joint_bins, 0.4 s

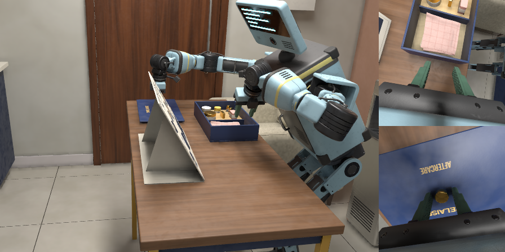R joints 125 27 -86 61 -91 95 -146, 657 -234 36, 0 0 -100, 0 100 0, 43. L joints 131 70 -77 131 -60 77 -26, 375 196 134, 0 -51 -86, -100 0 0, 48. Torso joints 328. Base. Camera 843 1507 589, -18 -92 -35, -98 18 4

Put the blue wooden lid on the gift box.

127 128 128 128 127 127 128 99 123 144 131 124 133 136 109 123 128 128 128 128
